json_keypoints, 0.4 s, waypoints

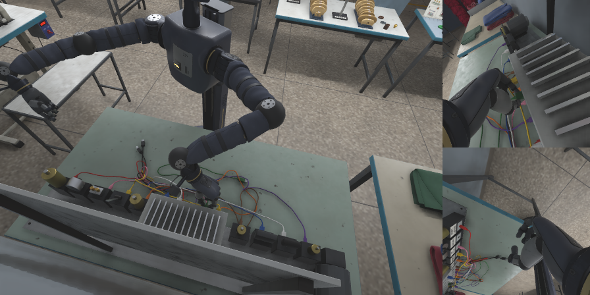R 654 -243 155, -24 91 -34, 9 -33 -94, 10, tips 18 29 107, 18 65 108, 6 43 74, -10 41 66, -22 40 59. L 497 498 114, 23 9 -97, 46 -89 3, 3, tips 8 -34 123, 16 -59 125, 7 -45 63, -10 -43 56, -22 -42 51. Base. Camera 684 677 862, -46 -34 -82, -65 76 5
{"right": {"points": [682.5, -352.4, 195.7, 652.9, -238.1, 169.3, 655.6, -248.1, 140.6], "thumb": [17.7, 28.6, 106.7], "index": [17.9, 65.0, 107.9], "middle": [6.0, 43.2, 74.2], "ring": [-10.1, 40.5, 65.8], "little": [-21.7, 39.6, 59.4]}, "left": {"points": [469.5, 487.0, 230.7, 502.6, 487.4, 114.8, 491.9, 508.1, 114.2], "thumb": [8.4, -33.6, 123.1], "index": [15.6, -58.9, 125.5], "middle": [6.7, -44.8, 62.7], "ring": [-10.5, -42.7, 55.8], "little": [-21.8, -41.8, 51.0]}, "base": [0.0, 0.0, 0.000]}

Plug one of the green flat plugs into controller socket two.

{"right": {"points": [684.7, -351.5, 194.6, 655.4, -237.3, 167.8, 658.1, -247.4, 139.2], "thumb": [17.4, 28.3, 106.1], "index": [17.9, 65.6, 107.9], "middle": [5.9, 43.5, 73.9], "ring": [-10.0, 40.5, 65.9], "little": [-21.6, 39.6, 59.5]}, "left": {"points": [477.1, 491.0, 230.3, 510.7, 492.9, 114.6, 501.4, 511.0, 114.0], "thumb": [18.6, -55.6, 115.0], "index": [20.6, -34.8, 115.3], "middle": [6.7, -44.8, 62.6], "ring": [-10.7, -43.1, 55.6], "little": [-21.3, -41.1, 51.1]}}
